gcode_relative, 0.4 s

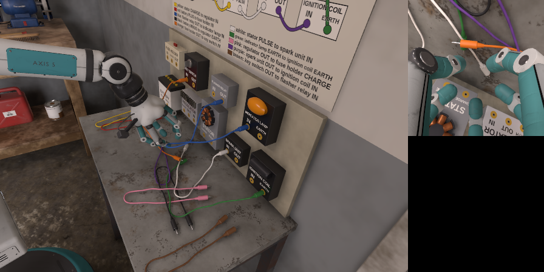R 595 -208 87, 41 -26 -87, 69 72 10, 48, tips 0 -32 147, 31 -10 146, 19 26 146, -19 26 147, -30 -10 146. Base. Camera 216 -711 553, 59 55 -59, 71 -70 5

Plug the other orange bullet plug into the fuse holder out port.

G91 G1 X0.7 Y-4.2 Z-6.5 A-10.6 B9.4 C7.3 S47.6
